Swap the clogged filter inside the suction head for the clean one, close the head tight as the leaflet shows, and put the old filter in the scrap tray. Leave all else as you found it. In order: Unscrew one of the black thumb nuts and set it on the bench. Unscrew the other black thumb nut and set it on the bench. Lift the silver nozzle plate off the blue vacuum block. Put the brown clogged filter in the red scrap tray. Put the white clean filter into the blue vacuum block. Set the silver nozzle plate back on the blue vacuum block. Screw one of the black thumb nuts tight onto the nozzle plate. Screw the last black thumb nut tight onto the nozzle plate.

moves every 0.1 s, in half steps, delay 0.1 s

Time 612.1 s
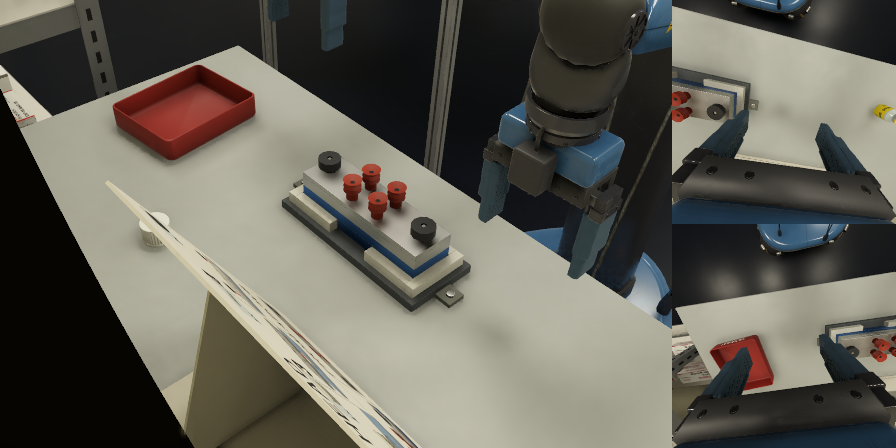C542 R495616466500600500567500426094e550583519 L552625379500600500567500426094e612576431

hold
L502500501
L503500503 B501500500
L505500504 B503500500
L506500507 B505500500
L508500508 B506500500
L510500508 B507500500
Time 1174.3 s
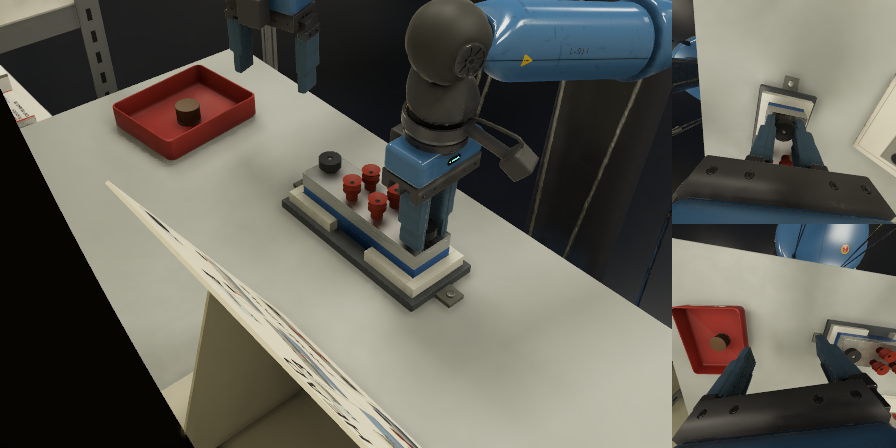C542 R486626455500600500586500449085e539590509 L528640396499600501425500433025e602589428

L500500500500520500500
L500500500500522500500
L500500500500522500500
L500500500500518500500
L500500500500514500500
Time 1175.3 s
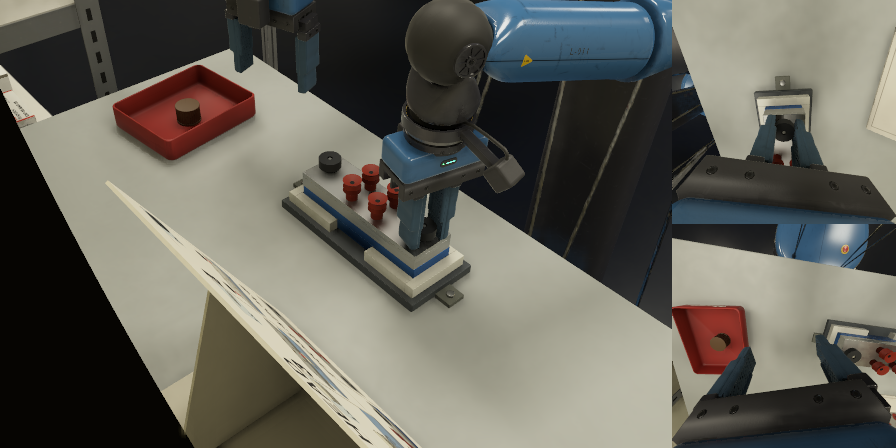C542 R486626455500600500586500449085e539590509 L528640396499600501410500456025e602589428

L502500501500508500500
L502500501500508500500
L502500501500508500500
L500500500500508500500
L500500500500510500500
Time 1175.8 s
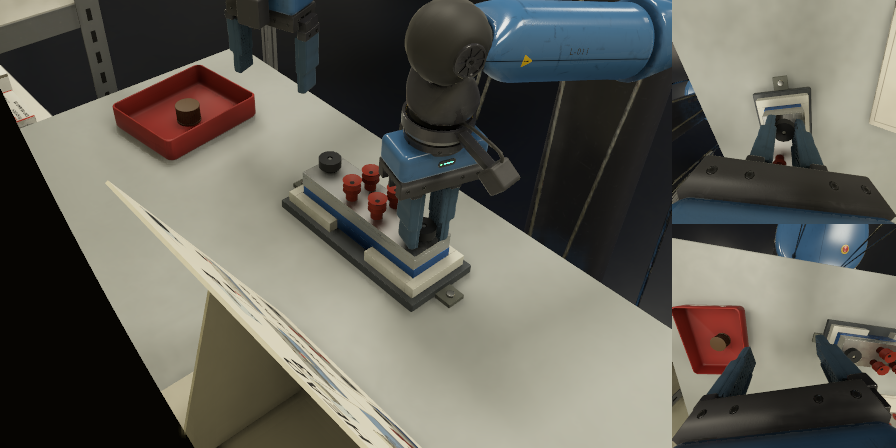C542 R486626455500600500586500449085e539590509 L528640396499600501408500461025e602589428

L500500500500510500500
L500500500500508500500
L500500500500508500500
L500500500500508500500
L502500501500510500500
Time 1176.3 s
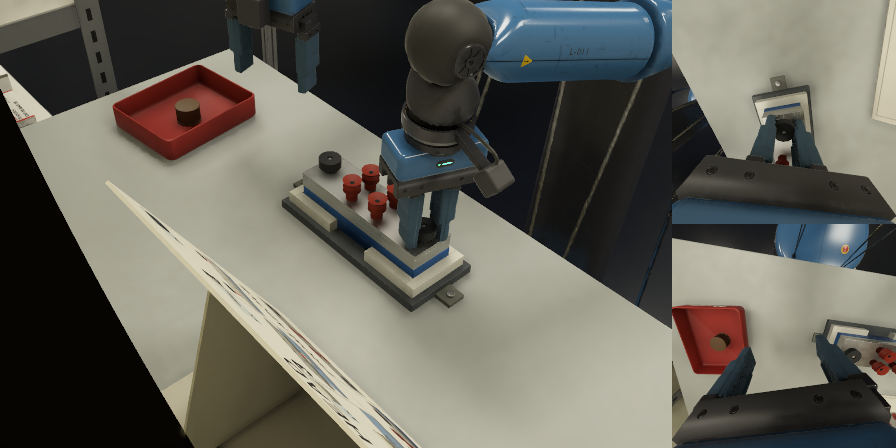C542 R486626455500600500586500449085e539590509 L528640396499600501405500468025e602589428

L502500501500510500500
L500500500500512500500
L500500500500516500500
L500500500500522500500
L500500500499524502500
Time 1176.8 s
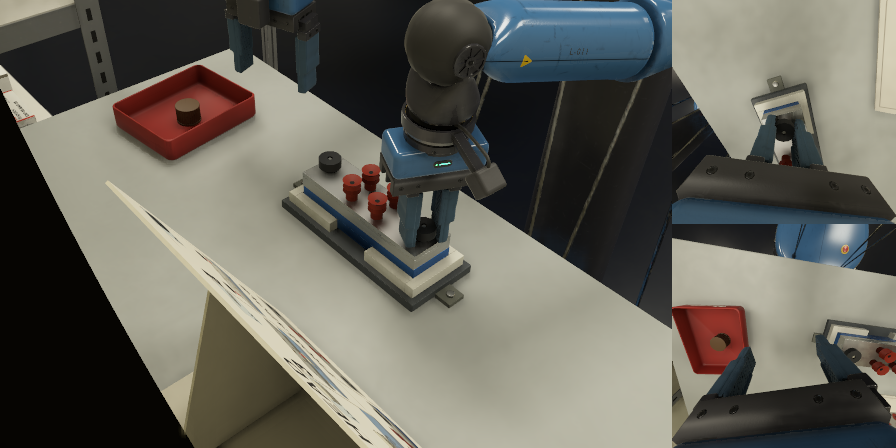C542 R486626455500600500586500449085e539590509 L528640396499600501403500477025e602589428

L500500500499522502500
L500500500498522499500
L500500500497520501500
L500500500499514502500
L500500500500510500500
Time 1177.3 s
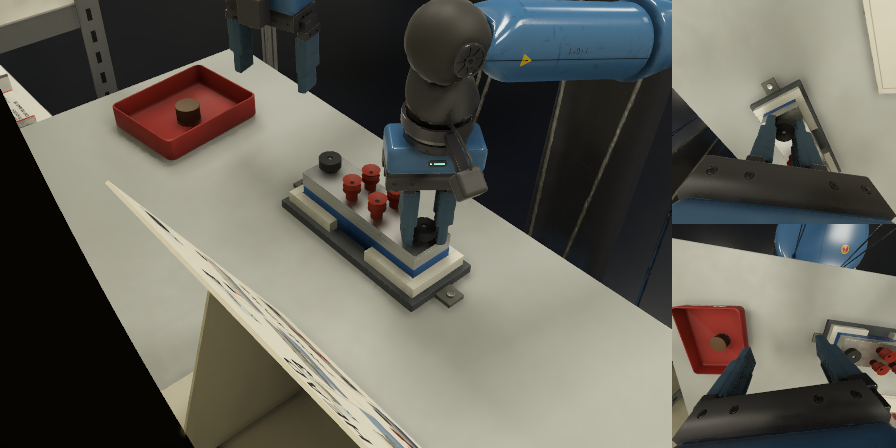C542 R486626455500600500586500449085e539590509 L528640396500600500400500497025e602589428

L502500501500510500500
L502500501499510502500
L500498500500508500500
L500498500500508500500
L502498501499508502500
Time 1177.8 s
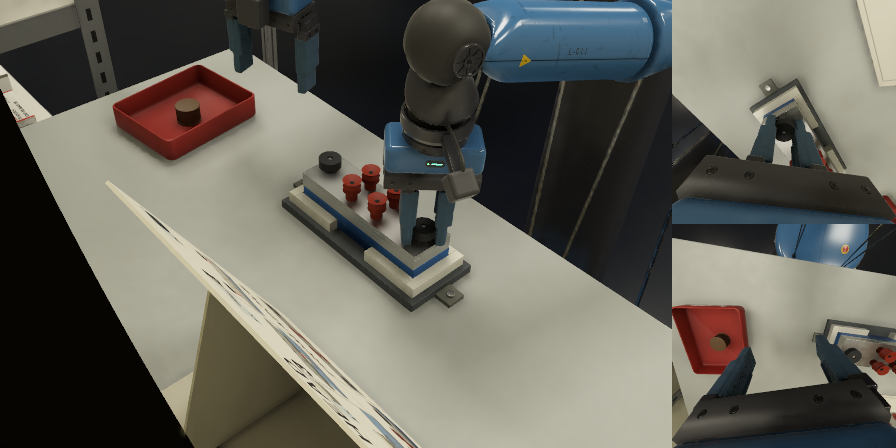C542 R486626455500600500586500449085e539590509 L528640396500600501400500504025e601589428

L502498501500510500500
L500500500500498500500
hold
hold
hold
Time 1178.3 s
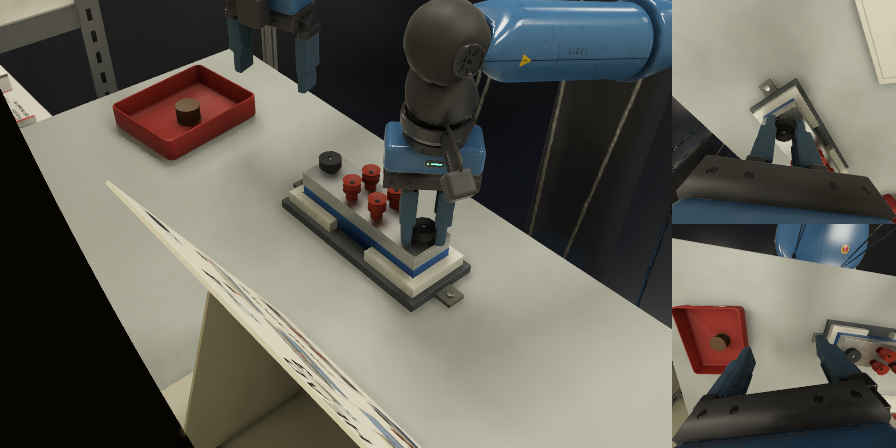C542 R486626455500600500586500449085e539590509 L528640396500600501400500506025e601589428

hold
L500500500500498500517
hold
hold
hold
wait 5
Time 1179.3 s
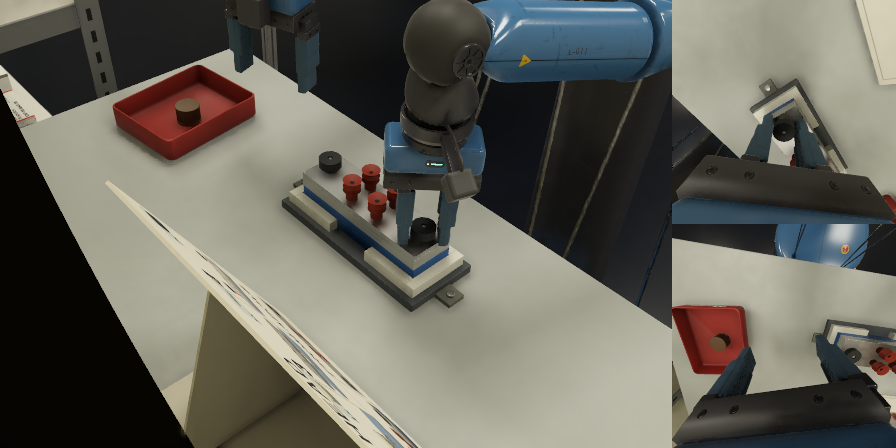C542 R486626455500600500586500449085e539590509 L528640396500600501400500505039e601589428

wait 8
L500498500500500500503
L500496500500500500494
L500494500
hold
L500498500
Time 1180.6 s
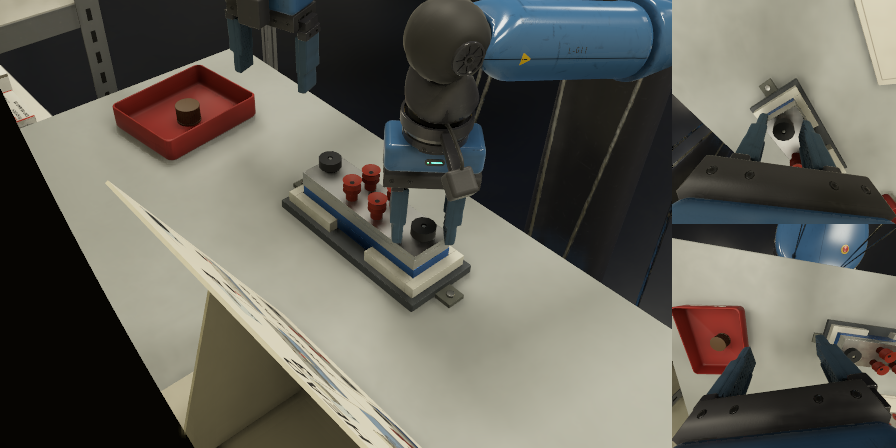C542 R486626455500600500586500449085e539590509 L528640396500600501400500505045e601589428

L500498500500500500460
L500498500500500500464
hold
hold
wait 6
L501500498500504500500
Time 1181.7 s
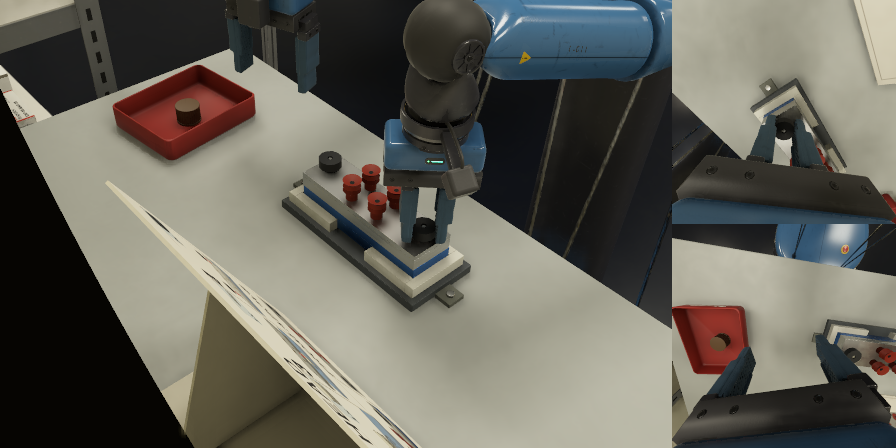C542 R486626455500600500586500449085e539590509 L528640396500600501400500505025e601589428

L503498499500506500500
L502500501500508500500
L502500501500510500500
L502500501500508500500
L500500500500498500500
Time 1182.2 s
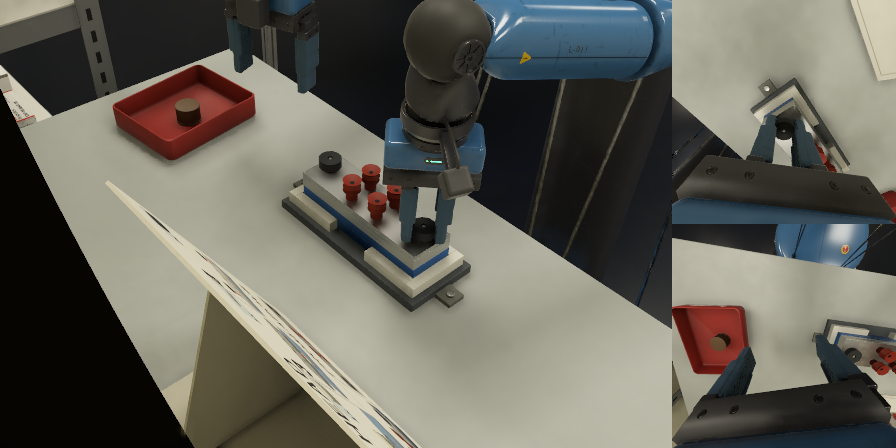C542 R486626455500600500586500449085e539590509 L528640396500600501400500510025e601589428

hold
hold
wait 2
L500500500500502500500
L500500500500504500500
L500500500500506500500
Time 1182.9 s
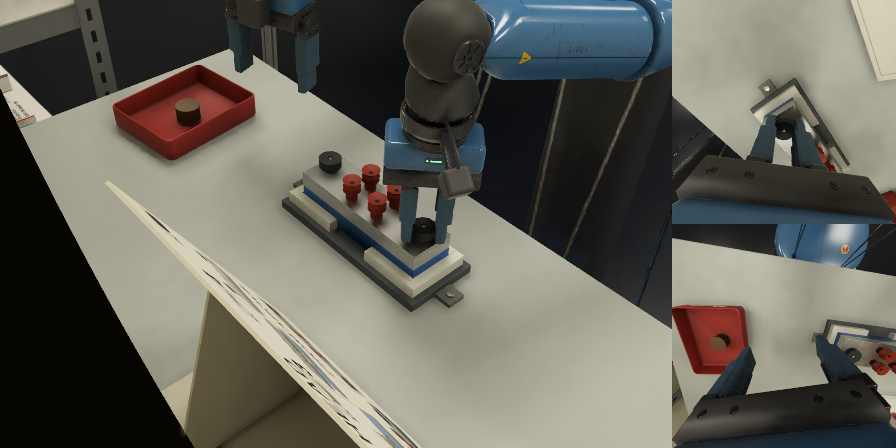C542 R486626455500600500586500449085e539590509 L528640396500600501400500509025e601589428

L500500500500508500500
hold
L500500500500504500500
hold
hold
hold
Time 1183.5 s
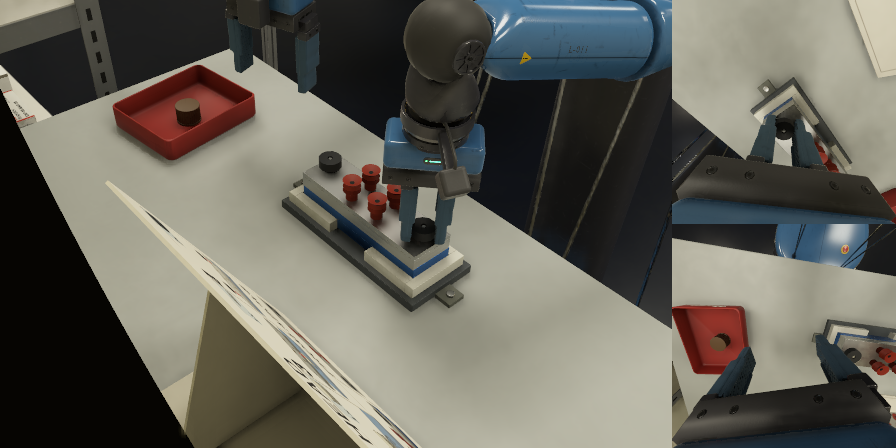C542 R486626455500600500586500449085e539590509 L528640396500600501401500513025e601589428

L500500500500504500500
L500500500500506500500
L500500500500508500500
L500500500500510500500
L500500500500510500500
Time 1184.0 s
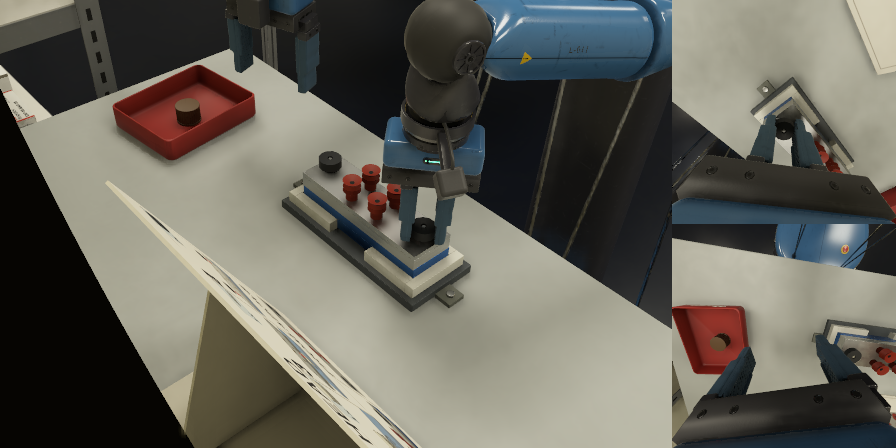C542 R486626455500600500586500449085e539590509 L528640396500600501401499515025e601589428

L500498500500508500500
L500500500500508500500
L500500500500508500500
L500500500498506499500
hold
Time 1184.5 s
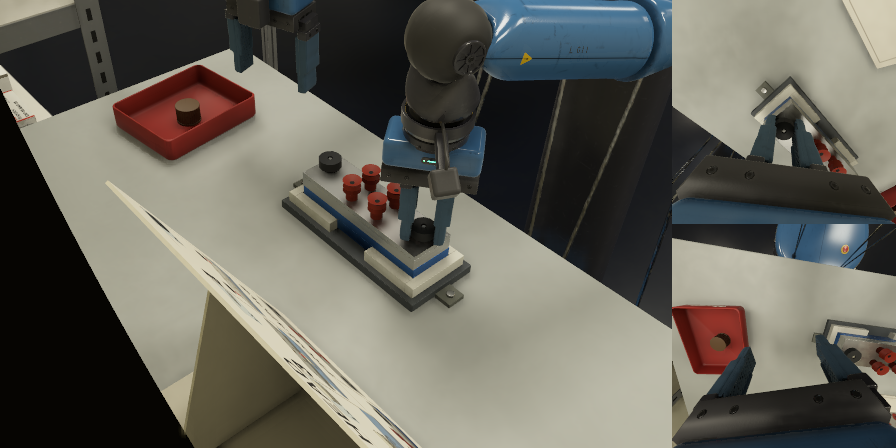C542 R486626455500600500586500449085e539590509 L528640396500600501402499522025e601589428

hold
L500500500500502500500
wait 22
L500500500500502500518
hold
hold
L500500500500500500500
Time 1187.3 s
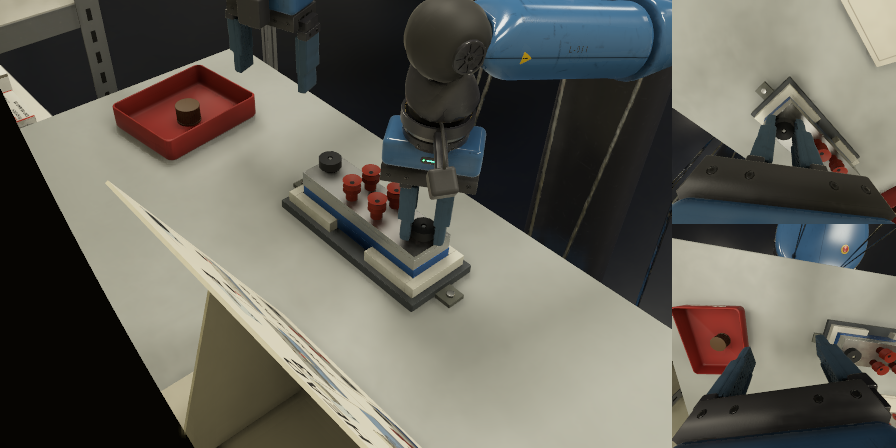C542 R486626455500600500586500449085e539590509 L528640396500600501403499523025e601589428

hold
hold
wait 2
L501490503
L501480503
L500472500
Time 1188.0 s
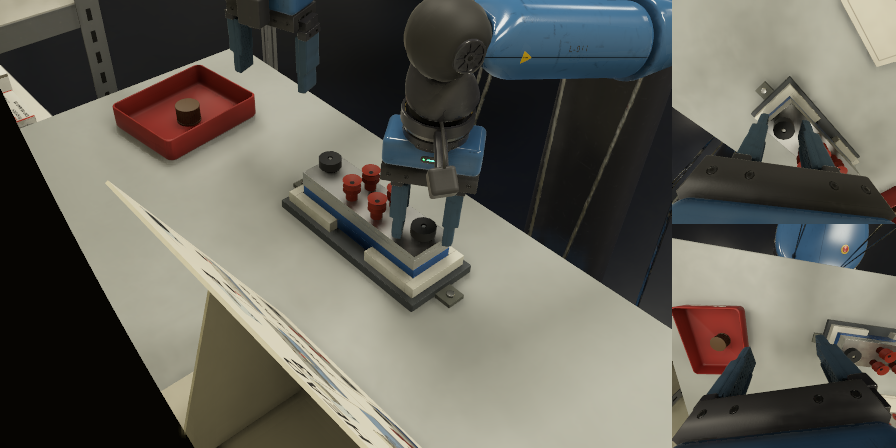C542 R486626455500600500586500449085e539590509 L528639396500600501403499523043e601589428

L501468498
L504462495
L509460493500500500505
L519468486
L531478478501500498513
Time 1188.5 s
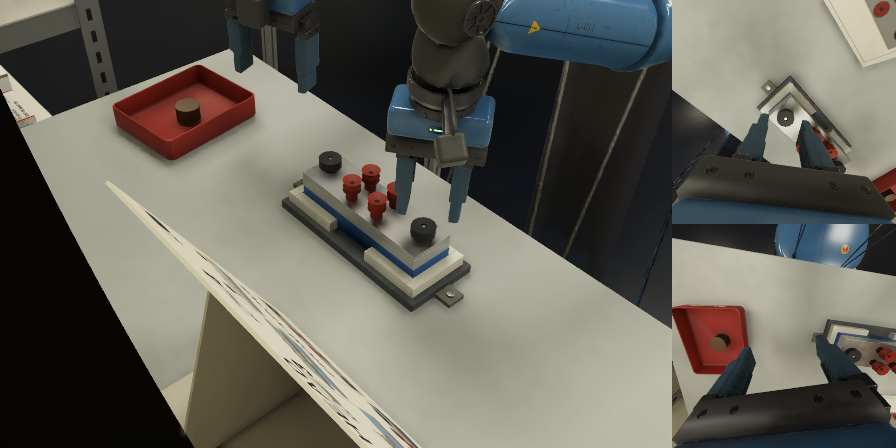C542 R486626455500600500586500449085e539590509 L529630396499600501403499523043e601588428

L540488473
L541496470500500500517
L542498468
L543498466498500499508
L539500469
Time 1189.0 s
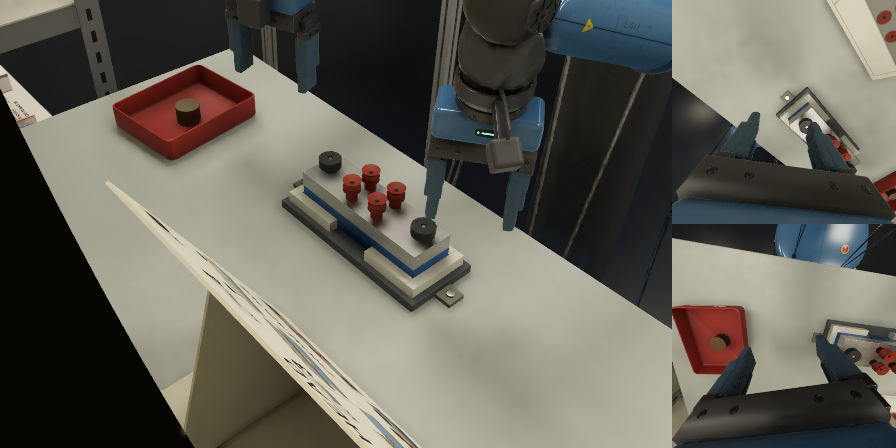C542 R486626455500600500586500449085e539590509 L539626388499600501403499523065e605589428

L536500472500500500507
L535500474
L535500474500500500505
L532498476
L528498479498500499504
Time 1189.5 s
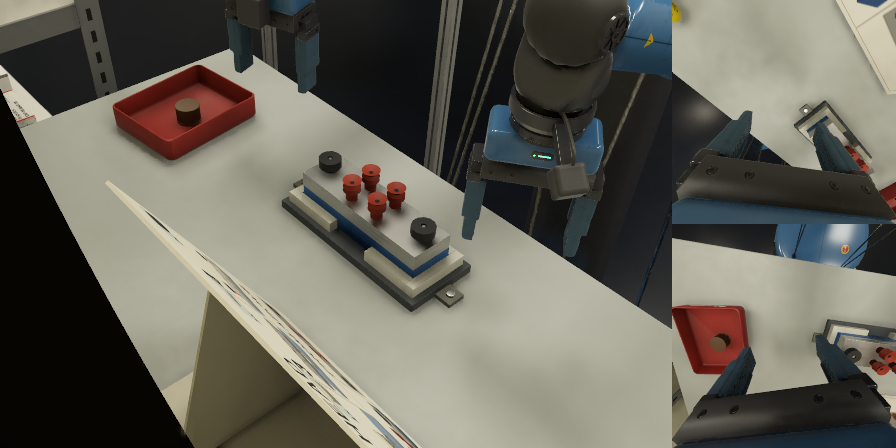C542 R486626455500600500586500449085e539590509 L549626381499600501403499523085e609590428

L522498483
L517498485
L509498493
hold
hold
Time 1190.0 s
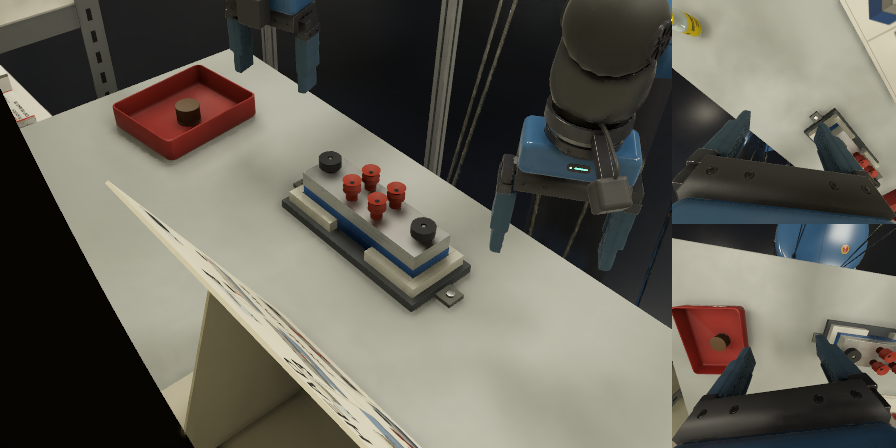C542 R486626455500600500586500449085e539590509 L555626376499600500403499523089e611590429

hold
hold
hold
hold
hold
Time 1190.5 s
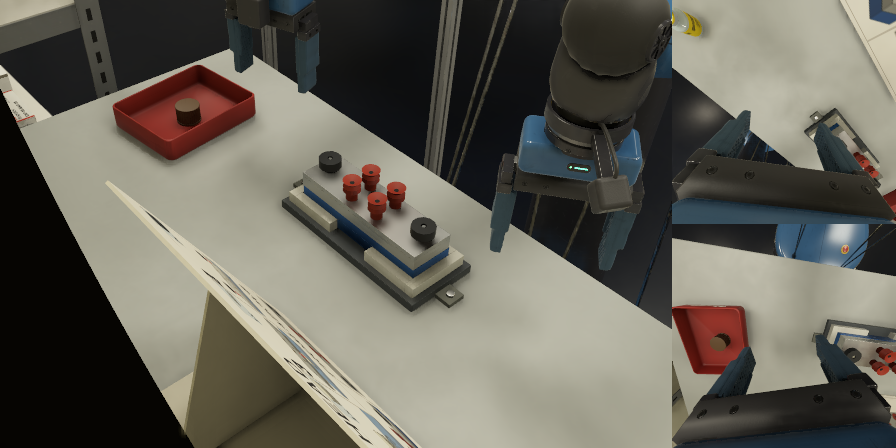C542 R486626455500600500586500449085e539590509 L555626376500600500403499523089e611590429

hold
hold
hold
hold
hold
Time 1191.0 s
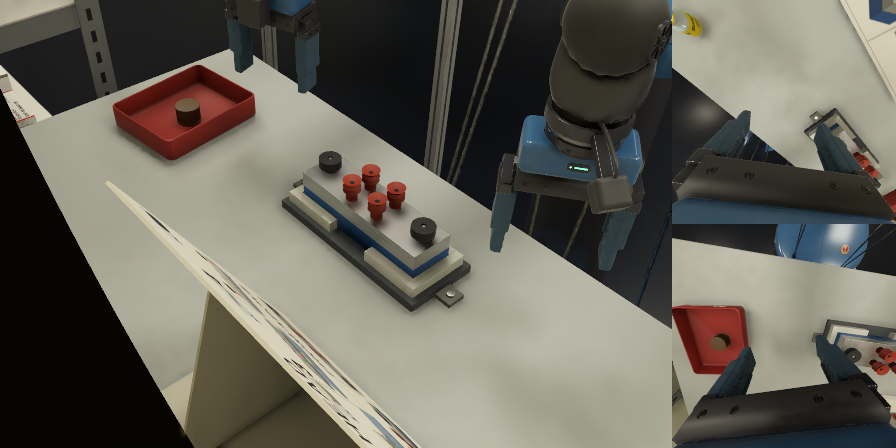C542 R486626455500600500586500449085e539590509 L555626376500600500403499523089e611590429

done
